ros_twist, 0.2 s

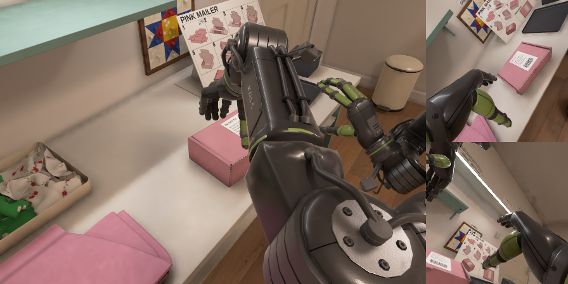R 352 -54 196, 91 -36 -21, 20 -7 98, 96, tips 15 -11 123, 21 104 125, 4 104 125, -13 104 122, -28 102 103. L 486 147 221, -4 3 -100, -80 59 5, 96, tips 15 10 124, 21 -104 125, 4 -104 125, -13 -105 122, -27 -102 104. Base. Camera 274 599 596, 38 -67 -64, -87 -50 0

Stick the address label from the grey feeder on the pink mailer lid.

finished: true
